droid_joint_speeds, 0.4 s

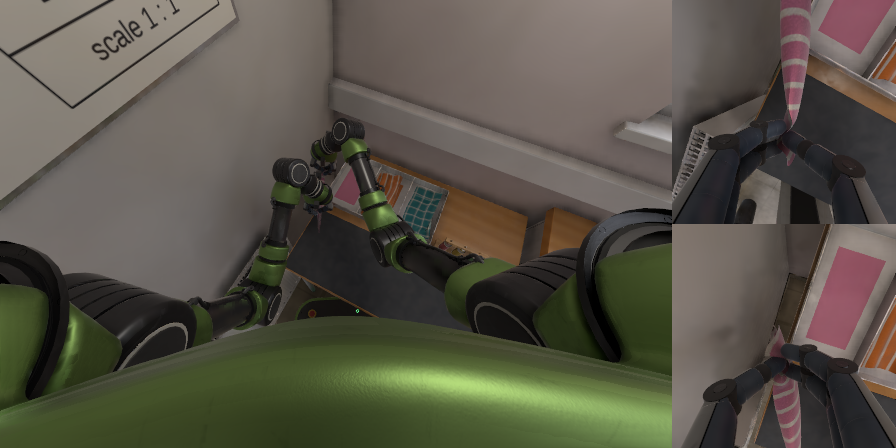R joints -17 26 82 37 -83 116, 635 14 171, 12 5 -99, -13 -99 -6, 0, tips 0 -7 143, 12 5 145, -12 6 146. L joints -19 6 113 35 -105 113, 463 41 171, 7 8 -99, -14 -99 -9, 0, tips 0 7 143, 12 -6 145, -12 -6 145. Torso joints 698. Base. Head -3 66. Camera 94 -3 877, 40 -2 -91, -5 -100 0

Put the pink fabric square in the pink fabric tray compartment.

[0.17, 0.03, -0.12, 0.05, 0.38, -0.06, 1.00, 0.000, 0.000, 0.000, 0.000, 0.000, 0.000, 0.000, 0.000, 0.000, -0.01, 0.33, -0.41, -0.14, -0.11, -0.40, 1.00, 0.000, 0.000, 0.000, 0.000, 0.000, 0.000, 0.000, 0.000, 0.000, 0.000, 0.000, 0.000, 0.000, 0.00, 0.00]
